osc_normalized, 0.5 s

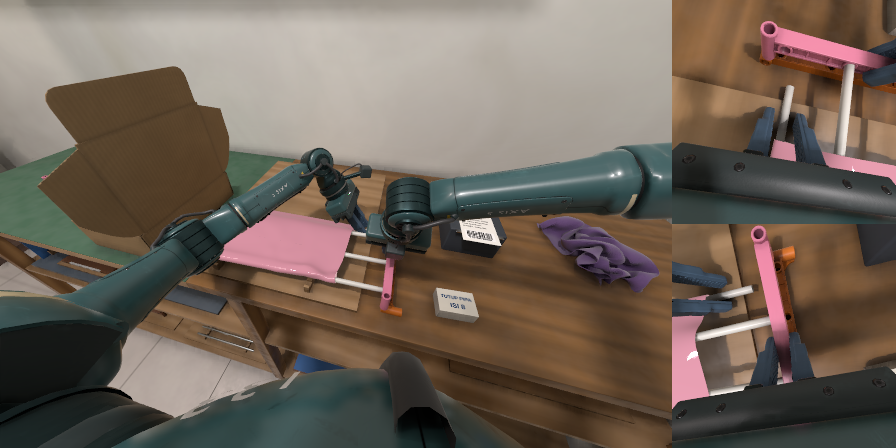R 468 -12 52, 42 0 -91, 0 -100 0, 15. L 554 65 25, 0 -58 -81, -100 0 0, 24. Base. Head 15 42. Camera 110 22 431, 72 19 -67, 26 -97 0

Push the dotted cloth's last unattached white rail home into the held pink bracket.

[0.000, 0.000, 0.000, 0.000, 0.000, 0.000, 1.00, 0.001, 0.002, 0.001, 0.000, 0.000, 0.000, 0.99, 0.000, 0.000, 0.000, 0.000, 0.000]
